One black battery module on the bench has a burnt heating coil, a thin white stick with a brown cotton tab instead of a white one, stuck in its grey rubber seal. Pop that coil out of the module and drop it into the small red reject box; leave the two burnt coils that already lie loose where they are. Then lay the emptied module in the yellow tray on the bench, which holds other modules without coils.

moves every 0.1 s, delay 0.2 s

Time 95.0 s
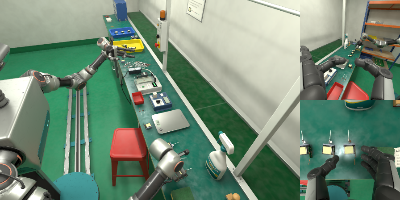C542 R533706349536592511535497406056t500462645i523536646m500536646r477536646e460680281 L453632494563507423423498436020t500520629i523399631m500482630r477399631e366682499

R507514502495501515500e515477520
R505519502496500511500e509486519
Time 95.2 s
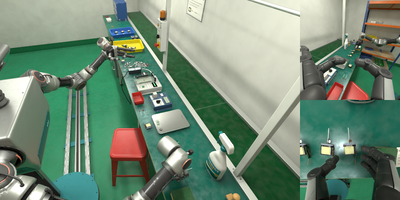C542 R535709349522597506535498406056t500462645i523536646m500536646r477536646e466671287 L453632494563507423423498436019t500519629i523399631m500482630r477399631e366682499

R503519501498500507500
R501516500
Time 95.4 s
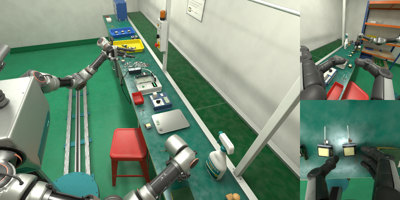C542 R536713350513599503535498406056t500462645i523536646m500536646r477536646e468668292 L453632494563507423423498436019t500519629i523399631m500482630r477399631e366682499

R500509500
R500504500
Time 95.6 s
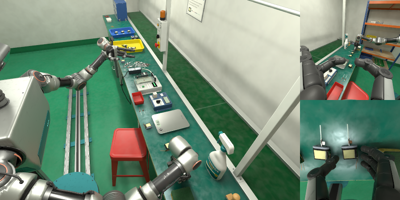C542 R536716350510600502535499406056t500462645i523536646m500536646r477536646e468668293 L453632494563507423423498436019t500519629i523399631m500482630r477399631e366682499

hold
hold
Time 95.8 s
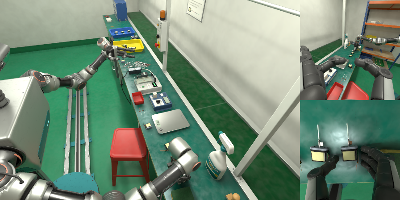C542 R536717350510599502535499406056t500462645i523536646m500536646r477536646e468668293 L453632494563507423423498436019t500519629i523399631m500482630r477399631e366682499

L501501499
Rt500506500i500494500m500494500r500494500 L504503494499498502500
Rt500512500i500489500m500489500r500488500 L508506488498496505500
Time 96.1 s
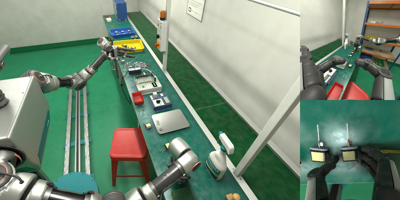C542 R536717350510599502535498406056t500462645i523536646m500536646r477536646e468668293 L453632494563507423423498436019t500519629i523399631m500482630r477399631e366682499

Rt500512500i500488500m500488500 L513510480497495509500
R500499500t500505500i500497500m500497500r500497500 L518513473497493512500
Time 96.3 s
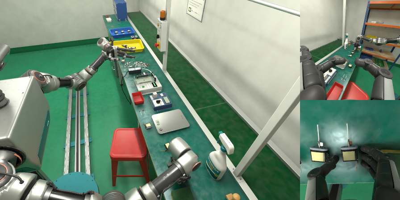C542 R536717350510599502535498406051t500465645i523533646m500533646r477534646e468668293 L454633492565508424424496435019t500519629i523399631m500482630r477399631e365683499

R500496500t500510497i500496499m500496499r500497499 L521516468496491513500
R500492500501500500500t500522492i500490497m500490497r500490497 L522517466495490514500
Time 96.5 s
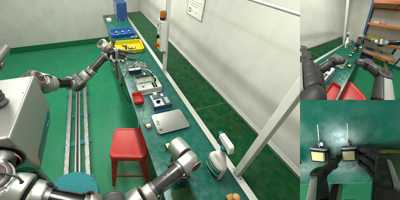C542 R536717350510599502535498406039t500471645i523527647m500527647r477527646e468668293 L458636487567511427428488432019t500519629i523399631m500482630r477399631e365685498

R500486500501499501500t500532486i500482495m500482495r500483495 L522517465495489514500
R500481500502498501500r500483495 L523517465495489515500
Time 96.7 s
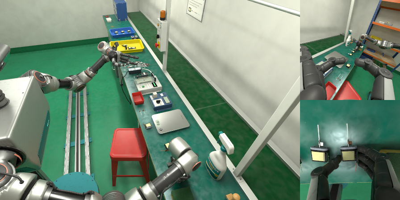C542 R536716350510599502535499406038t500472645i523527646m500527646r477527646e468668293 L463640480571516431435479427019t500519629i523399631m500482630r477399631e364686497

R498475503504496501500t500531486i500481494m500480494r500482495 L523517466495490515500e509499498
R496472505505495502500 L523517466496490514500e514498497
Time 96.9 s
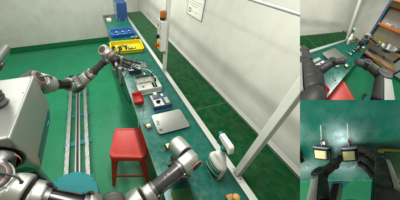C542 R536713350510599503536500407035t500474644i523526646m500527646r477526646e469666293 L468644472574522437444469423019t500519629i523399631m500482630r477399631e364686497

R493474510506494504500r500482495 L523517465496490514500e518496498
R489479515507493504500 L524517465495490515500e522495497
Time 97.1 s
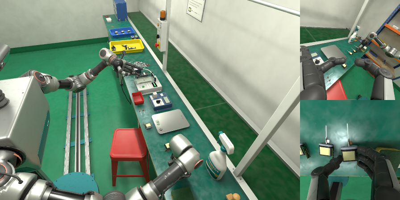C542 R535707351508599507539503408035t500474644i523526646m500527646r477526646e470664292 L474648465576528441454460421019t500519629i523399631m500482630r477399631e368686496

R488485518507492504500 L524517466495490515500e527495494
R487490519507492504500 L524517466496490515500e530496491
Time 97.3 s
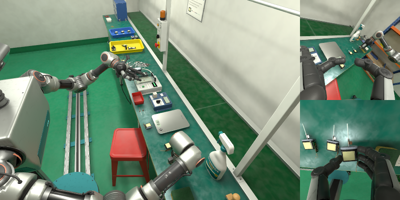C542 R533701354505599512544509410035t500474644i523526646m500527646r477526646e470663292 L479652457577534446465453419019t500519629i523399631m500482630r477399631e372685495

R486493520508492504500 L524517465496489515500e533496487
R485494521508492504500 L524516465495489515500e535496483
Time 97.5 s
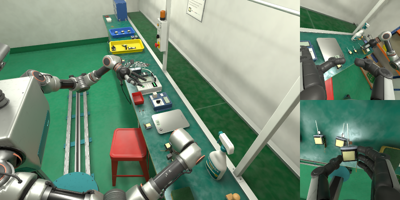C542 R530698358501598518549515414035t500474644i523526646m500527646r477526646e470664294 L484656450576541450476446419019t500519629i523399631m500482630r477399631e379684493

R486495520508492504500 L523516465495490515500e536496480
R486495520508492504500 L523517466496490515500e537496477
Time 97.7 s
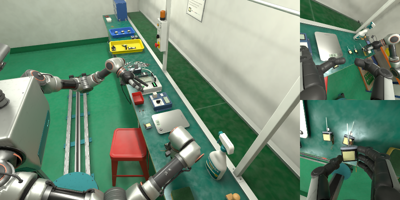C542 R527697363497597524553522418035t500474644i523526646m500527646r477526646e470665295 L490660442575548455490441420019t500519629i523399631m500482630r477399631e387683490

R486495521508492505500 L524517466496490515500e537496474
R486495521508492505500 L524517465496490514500e536495471
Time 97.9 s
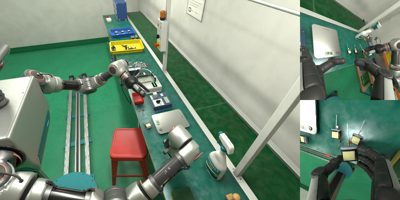C542 R523695367492595529558528423035t500474644i523526646m500527646r477526646e469666297 L495663434573555458503437422019t500519629i523399631m500482630r477399631e395682485

R485495521508492504500 L523517466496490514500e533493470
R485495520508492504500 L522517466496490515500e531493468
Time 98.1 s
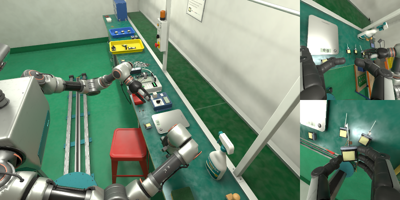C542 R520694372487593534561535429035t500474644i523526646m500527646r477526646e469666300 L501668427569561462516436425019t500519629i523399631m500482630r477399631e403682478

R486495520508492504500 L521519468496490515500
R487496519507493503500 L519522470496490514500
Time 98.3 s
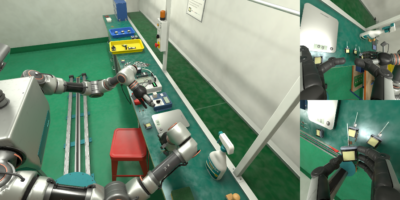C542 R517693377482590539564541435035t500474644i523526646m500527646r477526646e469667302 L506672419565568465529436429019t500519629i523399631m500482630r477399631e410680471

R489497517506494503500 L515523474496490513500
R491497514506495503500 L511523477496491512500
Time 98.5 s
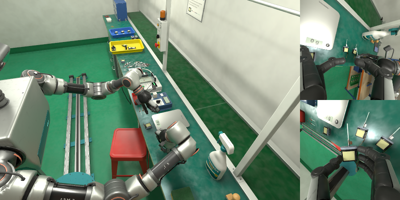C542 R514692380478588542566545440035t500474644i523526646m500527646r477526646e468668304 L509675414560572466538437433019t500519629i523399631m500482630r477399631e413679467

R493497510504496502500 L507518484497493509500
R495498507502498501500 L504512489498496506500
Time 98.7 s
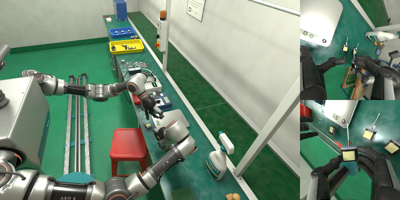C542 R511691385473585545568550447035t500474644i523526646m500527646r477526646e468668307 L513682407554578469552440440019t500519629i523399631m500482630r477399631e419678459

R498499503501499500500 L502506495499498503500
hold
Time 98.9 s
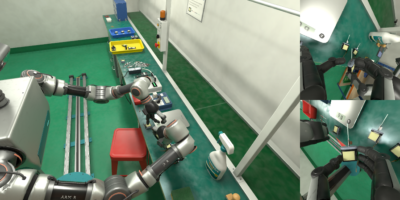C542 R510691386471584546569552449035t500474644i523526646m500527646r477526646e468669307 L515685404551580469558442443019t500519629i523399631m500482630r477399631e420678457

R500500500
hold
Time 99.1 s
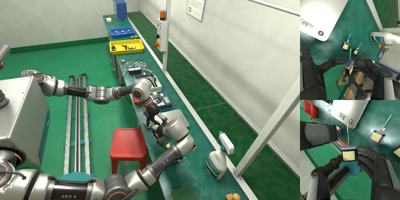C542 R509690387470583547569553450035t500474644i523526646m500527646r477526646e468669308 L515686403549582469561443445019t500519629i523399631m500482630r477399631e421677455

L501501500t500497500i500498498m500502500r500498498
L504507499t500497499i500499499m500503499r500499499
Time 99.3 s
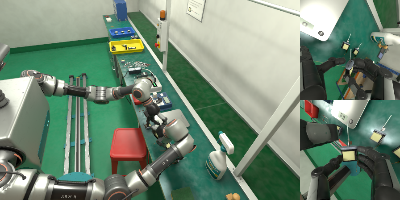C542 R509690387470583547569553450035t500474644i523526646m500527646r477526646e468669308 L515686403549582469560443445019t500519629i523399631m500482630r477399631e421677455

L507511498499499500500t500492496i500501501m500512494r500501501
L508512498t500499500i500498498m500501500r500498498
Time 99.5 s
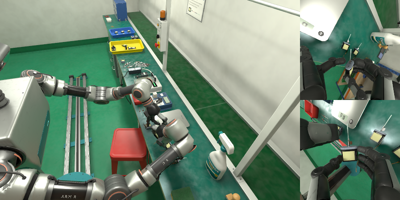C542 R509690387470583547569553450035t500474644i523526646m500527646r477526646e468669308 L516688402549582469560443444016t500518629i523400631m500484630r477400631e421678455

L506510497t500494497i500499499m500509496r500499499
Rt500530487 L503505498t500502502i500497497m500496503r500497497
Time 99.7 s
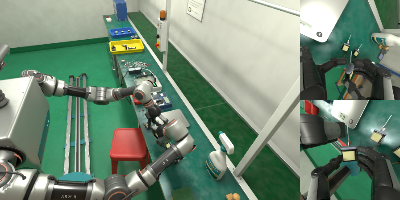C542 R509690387470583547569553450035t500474644i523526646m500527646r477526646e468669308 L518690402549581469561442445007t500514627i523400632m500489627r477400632e421678454

L501501499i500496497r500496497
L500500500
